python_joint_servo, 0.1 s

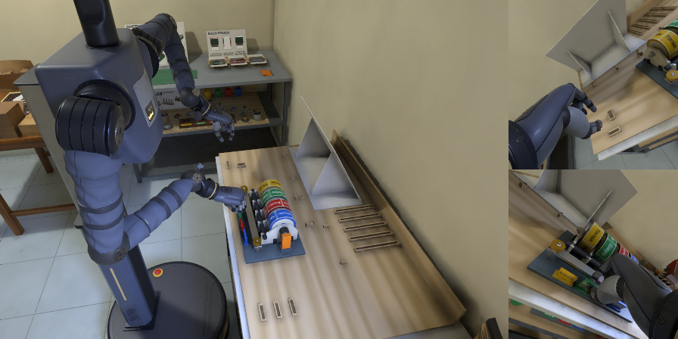R joints -11 7 -54 104 -46 -62 58, 343 27 65, 22 0 -98, 97 10 22, 0, tips 16 39 124, 16 55 125, 7 45 63, -10 43 56, -22 41 51. L joints -33 90 -31 140 -18 -57 107, 299 331 175, 9 2 -100, -99 -13 -9, 9, tips 15 -30 124, 15 -64 126, 6 -44 74, -10 -40 66, -22 -39 60. Torso joints 846. Base. Camera 358 -786 891, 4 78 -62, 100 -5 -1
right.servo_j([-0.192, 0.126, -0.941, 1.823, -0.799, -1.082, 1.011])
right.gripper.move(0.000)
right.move_thumb(0.016, 0.039, 0.124)
right.move_index(0.016, 0.055, 0.125)
right.move_middle(0.007, 0.045, 0.063)
right.move_ring(-0.010, 0.043, 0.056)
right.move_little(-0.022, 0.041, 0.051)
left.servo_j([-0.567, 1.574, -0.533, 2.451, -0.315, -0.998, 1.869])
left.gripper.move(0.009)
left.move_thumb(0.015, -0.030, 0.124)
left.move_index(0.015, -0.064, 0.126)
left.move_middle(0.006, -0.044, 0.074)
left.move_ring(-0.010, -0.040, 0.066)
left.move_little(-0.022, -0.039, 0.060)
torso.move(0.846)
base.move(0.000, 0.000, 0.000)

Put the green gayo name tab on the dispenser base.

right.servo_j([-0.191, 0.125, -0.940, 1.815, -0.801, -1.077, 1.016])
right.move_thumb(0.017, 0.049, 0.121)
right.move_index(0.018, 0.045, 0.122)
right.move_ring(-0.010, 0.042, 0.057)
right.move_little(-0.021, 0.040, 0.052)
left.move_index(0.015, -0.063, 0.125)
left.move_middle(0.006, -0.044, 0.075)
left.move_little(-0.021, -0.039, 0.060)
